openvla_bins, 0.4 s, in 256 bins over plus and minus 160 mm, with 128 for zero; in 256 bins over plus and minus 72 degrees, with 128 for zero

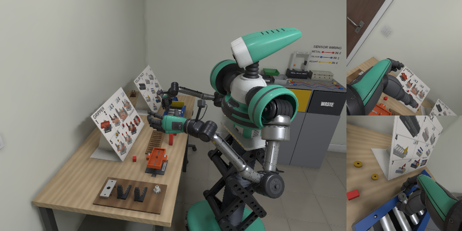R -52 -47 1719, -3 88 47, -39 -44 81, 36, tips 17 20 125, 24 71 125, 6 72 125, -10 40 64, -21 39 59. L -41 -12 1006, -36 -35 86, 93 -12 34, 96, tips 15 12 123, 21 -106 124, 4 -106 125, -13 -107 122, -28 -104 102. Base. Camera 1686, 3 -88 -47

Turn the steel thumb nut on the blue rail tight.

129 128 129 129 98 112 92 127 129 128 128 128 128 128 128 128 128 128 129 128 128 128 128 128 128 128 128 128 255 128 128 128 128 128 128 128 128 128 128 128 128 128 128 128 128 128 128
